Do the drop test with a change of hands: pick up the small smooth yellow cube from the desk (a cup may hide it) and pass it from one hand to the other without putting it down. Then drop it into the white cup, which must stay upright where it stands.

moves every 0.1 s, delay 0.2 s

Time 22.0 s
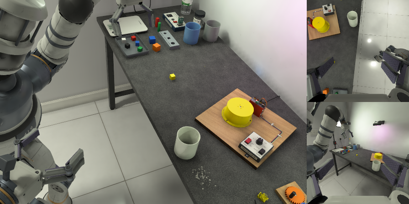C546 R457640343548507588588499452120e366648274 L496640465522590462413501452120e456598425

hold
L502504502500497501500
L506510506501493502500
L512517510502489503500
L516523514502485504495
L518527515502482505500
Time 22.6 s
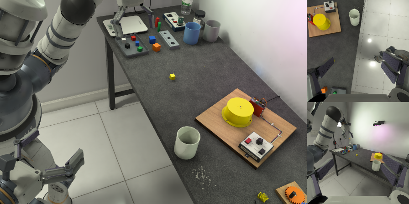C546 R457640343548507588588499452120e366648274 L498643467523591465417500445120e459600425

L518528516502480504486
L518528517503480504500
L518528517503480503478e522519498
L519528517503480503500
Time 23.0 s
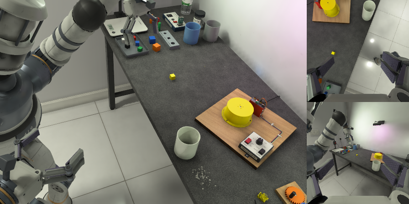C546 R457640343548507588588499452120e366648274 L505654473525593474434497425106e467605425

L519529517502479502491
L519529517502479502500
L519528517502479501491
L519528517502480501500
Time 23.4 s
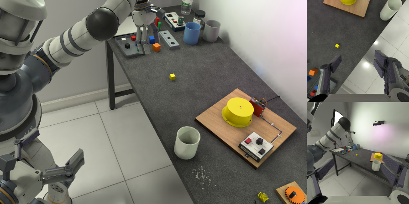C546 R457640343548507588588499452120e366648274 L512666480527595483457496410088e475613426

L519528516502480500491e517523500
L518528516502480500500
L518529516502479499491
L518529516502479499500
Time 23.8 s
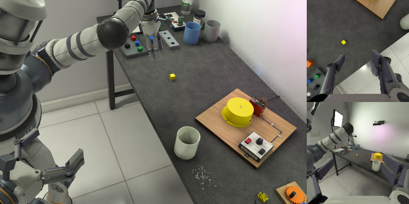C546 R457640343548507587588499452120e366648274 L521678487529596494487498401067e482621426

L518530515502479498495
L518530514502480498500
L517531513502480497500e511526498
L515531511502480497500e510526498
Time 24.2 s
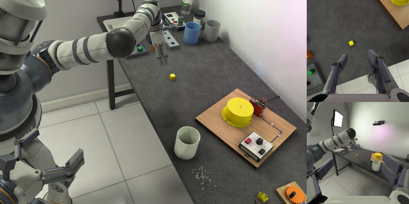C546 R457640343548507588588499452120e366648274 L528690493530595504515500401057e487630427

L513531508501481497500e508523496
L511526506501484497500e505521495
L508520504501488497500
L506513502501492497500
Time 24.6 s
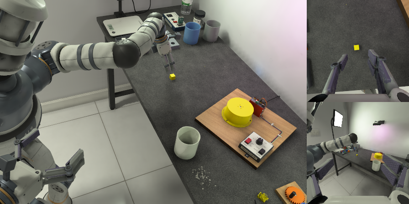C546 R457640343548507588588499452120e366649273 L532700496531594512536500407057e490639426

hold
hold
hold
L504507502500501500496
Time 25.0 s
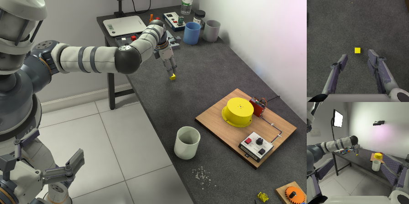C546 R457640343548507588588499452120e366648274 L534704496532593515543500410057e490642425

L507515504500501500487
L509520505
L508519503500500500483
L506517503
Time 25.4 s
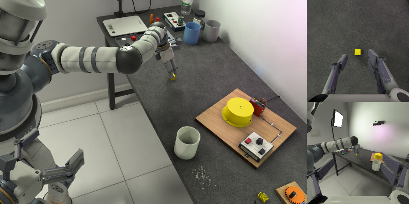C546 R457640343548507588588499452120e366648274 L536710498532594515542500409057e492644428

L505513502
L503507502
L501502500
hold
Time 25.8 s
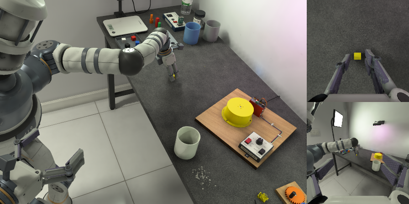C546 R457640343548507588588499452120e366648274 L538714499532593515542500409040e493647430

L500500499500500500461
hold
hold
hold
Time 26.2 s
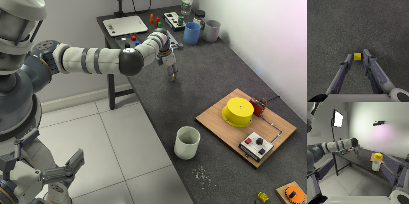C546 R457640343548507588588499452120e366648274 L538714498532593515542500409019e493647429

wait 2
R502503504501500503500 L500491500498502501500e500498502
R504506509503500505500 L499482499496504502500
R506510514505500508500 L498474496492507504500
R507512517506500510500e513498498 L495472491488509506500
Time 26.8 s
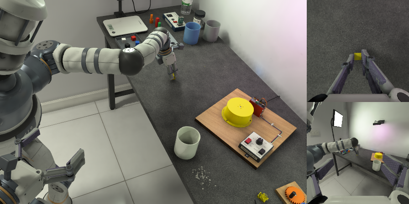C546 R458642345547507588588505452120e367647273 L538709498531594510539497408019e493646430

R509514519507500512500e518498498 L490472484485511507500
R509515521508500513493e519498498 L486475478484512507500
R509515522508500513500e521496499 L484479473483513507500
R510515521508500513486 L482483471483512506500
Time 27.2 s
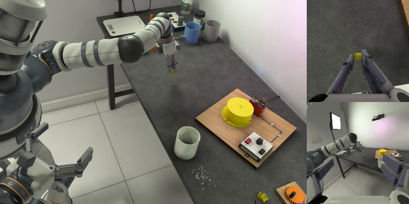C546 R462647353546506589586524454120e373646273 L534699491523597488526483405019e491637437

R510514522507500513500 L482485469483512506500
R509514521507500513479 L481487468483512506500
R509515522507500513500 L481489468482513505500
R510515521508500513493 L481490468482512504500e492481513
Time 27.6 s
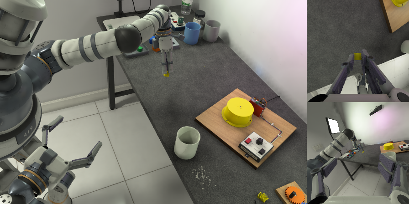C546 R465652361544505590581541458099e383644273 L527694481513594467514466407019e489630440

R510515521508500513500 L481490468482512504500e490479514
R509515521507500513493 L481489468482512504500e489479515
R509514521507500513500 L480489468482512504500
R510514522507500513493 L481489468481511503500
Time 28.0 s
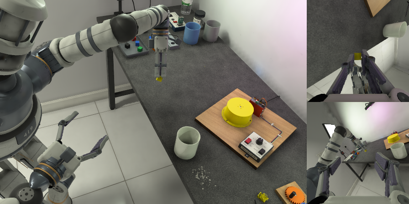C546 R469659371543504590571561464084e394646273 L519689467500582442500442418019e486623444

R510515522507500513500 L480489468481511503500e493489512
R510514522507500513493 L481489468481511502500e492488514
R510513522507500513500 L480488468481511502500e494492511
R510513522507500513493 L481489469481510502500e497496507
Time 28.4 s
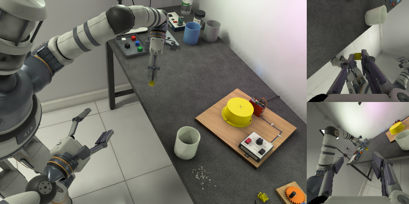C546 R473665380541503591558576471070e405652276 L511685454488565425492424436019e482618448

R510513522507499513500 L481489469480509502500e495494512
R510511522507499513493 L481488469480509501500e494493514
R510510523507500514500 L480489469480509501500
R511509524507500514500 L481488469480508501500
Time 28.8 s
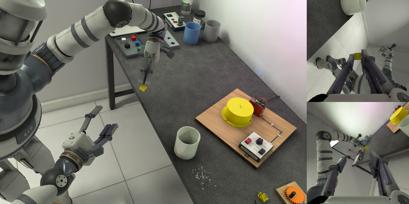C546 R477669388540502592546586479056e415659280 L504681443478546414487411456019e480615452

R511507524507500513500 L481488469480508500500
R511506524506499513500 L481489469480507500500e497499515
R510503522506500512500 L481489470480506500500e497500517
R508501519505500510500 L483489473481505500500e499502513
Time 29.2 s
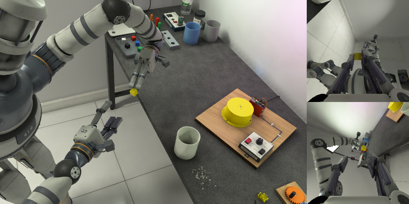C546 R481672398538501593527596488056e425667286 L496676429468519407484402486019e479614455

R506500515504500508500 L487492479485504500500e500503511
R506499510503500506500 L490494484489503500500e499503515
R503500507 L494497491494502500500e499502512
hold
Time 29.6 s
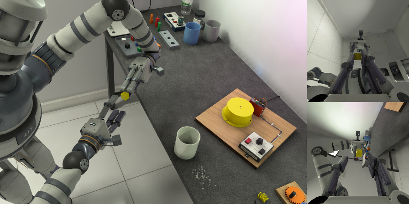C546 R484672404537500593517598493056e430671291 L491673422463501407484402506019e479615460

L500500499
R501499499
hold
hold
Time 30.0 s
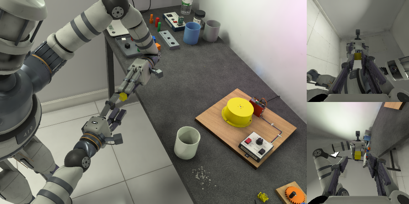C546 R484673405538500593516598493056e430672292 L491672421462500407484402506019e479615462

R503501508500500501491
R506501516500500501482
R507500519500500500500
R507500516
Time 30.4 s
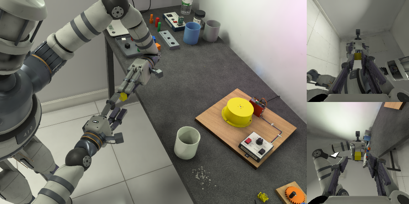C546 R485673409538500593516599493055e432673294 L491672421462500407484402506019e479615462

R504500509
hold
R500500500
R499500500500500500462
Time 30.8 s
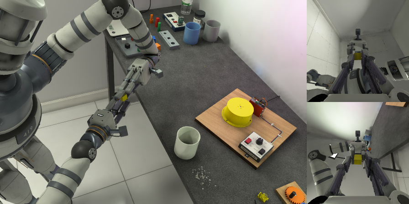C546 R487673412538500593516598493038e435675298 L491672421462500407484402506019e479615462

hold
R500500500
hold
hold
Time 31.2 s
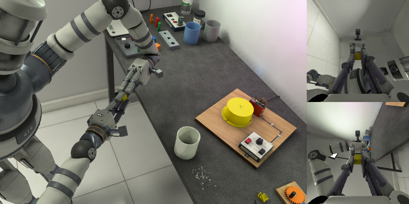C546 R487673412538500593516598493019e435675298 L491672421462500407484402506019e479615462

hold
L500500500500500500529
hold
hold
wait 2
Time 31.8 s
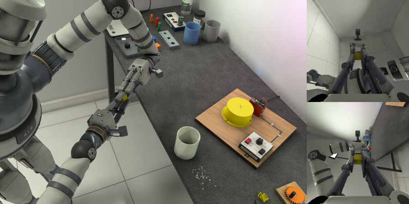C546 R487673412538500593516598493019e435675298 L491672421462500407484402506041e479615462

hold
R504500499 L503500506500500500508
R510501496498502501500 L507501518
R518502493495504502500 L511506529
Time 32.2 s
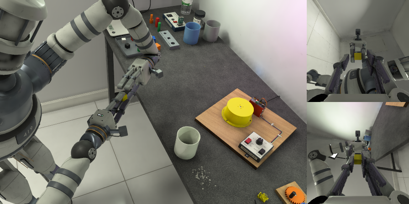C546 R488673411538500593516598493019e435675298 L491672423462500407484402506056e479615462

R525502491491507504500 L513513534e505521527
R531503490488509505500 L513517532e504524530
R535503490485511506500 L511517526e503523527
R537503490484511506500e511454513 L507513517e502517519
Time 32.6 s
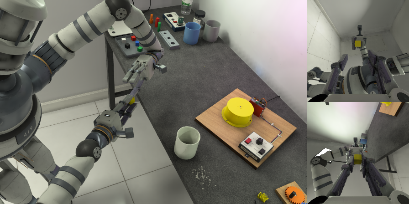C546 R498674408546514588509597480019e437666298 L496677435462500407484402507056e480622471

R538503491484511506500e511451519 L503507508
R538504491485512506500e510453524
R538503491484512506500e509456529
R538503490484512506500e508461532
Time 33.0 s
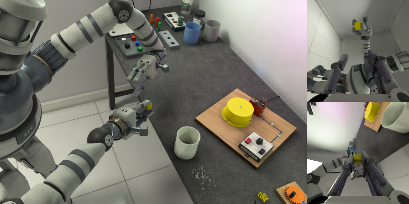C546 R513675405556535575497591459019e442648305 L498680438462500407484402507056e481627476

R538503491484512506500
R539503491484513506500
R538503491484513506500
R538505492485512506500
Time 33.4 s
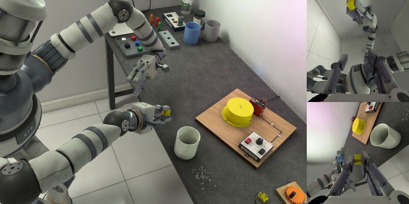C546 R526677401562552558484581444019e445636318 L498680438462500407484402506056e481627476

R537508492485512506500
R532513493485511505500
R525517494486511504500
R516519497489509504500
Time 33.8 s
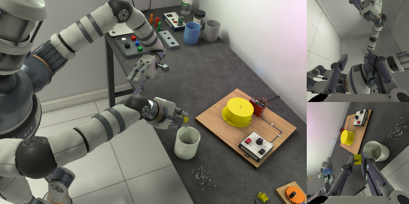C546 R540680398564568537468567433019e450638335 L498680438462500407484402506056e481627476

R507518499491507503500
R502513500494504501500
R500507499497502500500
R499503500
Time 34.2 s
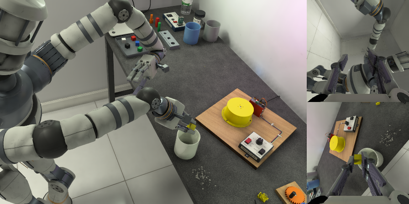C546 R544686397564574521459556428019e452641347 L498680438462500407484402506056e481627476

hold
hold
R500500500500500500525
hold
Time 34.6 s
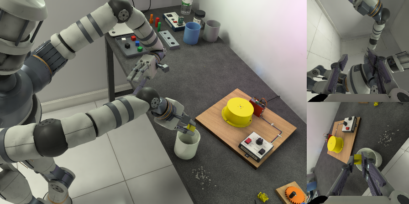C546 R544687397564574521458556428019e452641347 L498680438462500407484402506056e481627476

hold
hold
hold
hold
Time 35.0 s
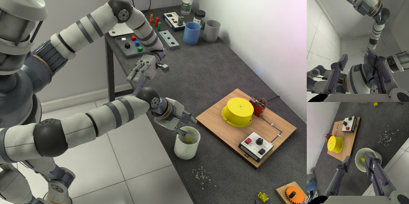C546 R544687397564574521458556428044e452641347 L498680438462500407484402506056e481627476

R500498500500500500510
R498489499
R496477499500500500526
R493464498
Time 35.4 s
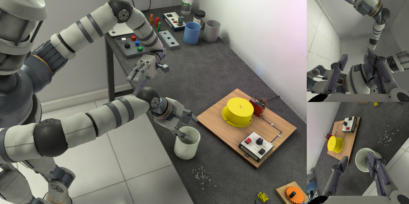C546 R544685397564574521458556428054e451640347 L498680438462500407484402506056e481627476

R492459498500500501525
R493461497
R494469498
R497482499
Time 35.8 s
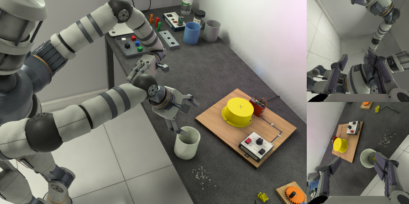C546 R541670396563574521458556428090e449633346 L498680438462500407484402507056e481627476

hold
hold
hold
hold
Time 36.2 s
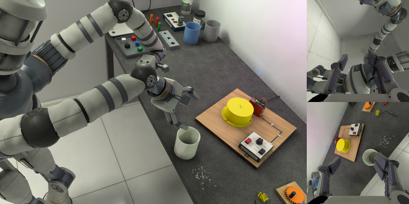C546 R540666396563575521458556428090e448631346 L498680438462500407484402506056e481627476

hold
hold
hold
hold
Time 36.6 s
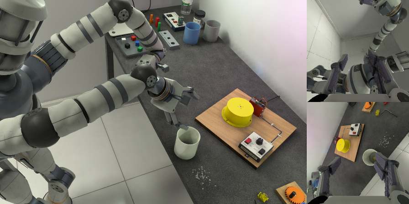C546 R540666396563575521458556428090e448631346 L498680438462500407484402506056e481627476

hold
hold
hold
hold
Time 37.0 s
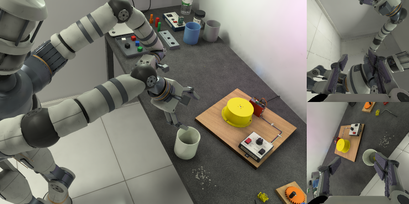C546 R540666396563575521458556429090e448631346 L498680438462500407484402506056e481627476

done
